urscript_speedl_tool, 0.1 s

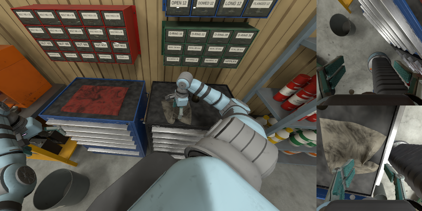R 122 515 402, 2 100 4, 12 4 -99, 79. L -506 480 190, 0 100 0, 76 0 65, 120. Camera 609, 0 76 65, 100 0 0

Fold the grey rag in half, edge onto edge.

speedl(in_tool([-0.011, 0.010, -0.019, 0.13, 0.15, -0.63]), a=5) # right
rq_move(77) # right
speedl(in_tool([0.000, 0.000, 0.000, 0.00, 0.00, 0.00]), a=5) # left
rq_move(0) # left
